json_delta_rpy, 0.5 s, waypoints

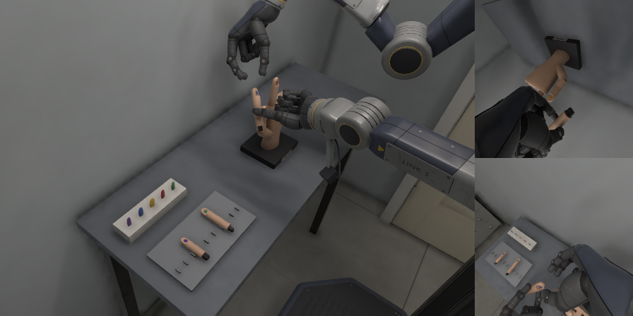R 492 8 267, -53 36 -77, 85 27 -45, 30, tips 15 24 125, 24 69 126, 6 69 125, -10 40 66, -21 39 59. L 439 34 204, 96 24 -16, -13 85 51, 5, tips 16 -31 124, 16 -60 126, 6 -44 67, -10 -42 59, -22 -40 54. Base. Camera 153 576 650, 38 -61 -69, -80 -59 9

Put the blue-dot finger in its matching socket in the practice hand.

{"right": {"position": {"x": -29.6, "y": 17.2, "z": -38.1}, "rotation": {"roll": -0.8, "pitch": 0.3, "yaw": -1.7}, "grip": 0.31, "thumb": {"thumb_x": 0.1, "thumb_y": 0.1, "thumb_z": 0.0}, "index": {"index_x": 0.0, "index_y": 0.2, "index_z": 0.0}, "middle": {"middle_x": 0.0, "middle_y": 0.4, "middle_z": -0.2}, "ring": {"ring_x": 0.2, "ring_y": -0.1, "ring_z": -0.3}, "little": {"little_x": 0.3, "little_y": 0.1, "little_z": 0.0}}, "left": {"position": {"x": -0.6, "y": 1.3, "z": -0.5}, "grip": 0.00, "thumb": {"thumb_x": 0.1, "thumb_y": -3.8, "thumb_z": -0.8}, "index": {"index_x": 0.3, "index_y": 4.2, "index_z": -1.0}, "middle": {"middle_x": -0.1, "middle_y": -0.2, "middle_z": -0.1}, "ring": {"ring_x": -0.2, "ring_y": 0.0, "ring_z": -0.4}, "little": {"little_x": 0.5, "little_y": -0.2, "little_z": -0.3}}, "base": {"forward": -0.1, "left": 0.1, "turn_left": 0.0}}
